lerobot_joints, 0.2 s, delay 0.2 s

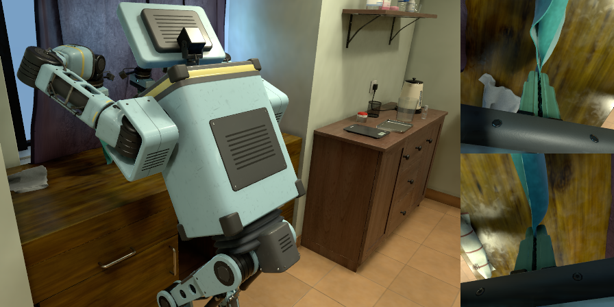R joints 141 23 -96 84 100 -89 -32, 581 -101 1034, 17 0 -98, 98 4 17, 2. L joints 151 25 -111 89 110 -73 -28, 576 104 1024, 20 -9 -98, -98 -7 -20, 2. Torso joints 365. Base. Camera -731 745 1399, 63 -69 -36, -73 -69 4
{"right_j1.pos": 141.1, "right_j2.pos": 22.7, "right_j3.pos": -96.3, "right_j4.pos": 83.7, "right_j5.pos": 100.3, "right_j6.pos": -89.2, "right_j7.pos": -31.8, "right_grip.pos": 2, "left_j1.pos": 150.6, "left_j2.pos": 25.1, "left_j3.pos": -111.4, "left_j4.pos": 89.3, "left_j5.pos": 110.4, "left_j6.pos": -73.2, "left_j7.pos": -27.7, "left_grip.pos": 2, "t1.pos": 365.1, "forward.pos": 0.0, "left.pos": 0.0, "turn_left.pos": 0.0}

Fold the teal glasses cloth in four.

{"right_j1.pos": 141.8, "right_j2.pos": 25.4, "right_j3.pos": -95.1, "right_j4.pos": 84.1, "right_j5.pos": 101.0, "right_j6.pos": -90.7, "right_j7.pos": -37.2, "right_grip.pos": 0, "left_j1.pos": 147.6, "left_j2.pos": 29.0, "left_j3.pos": -110.2, "left_j4.pos": 97.2, "left_j5.pos": 106.2, "left_j6.pos": -59.7, "left_j7.pos": -15.7, "left_grip.pos": 0, "t1.pos": 365.4, "forward.pos": 0.0, "left.pos": 0.1, "turn_left.pos": 0.0}
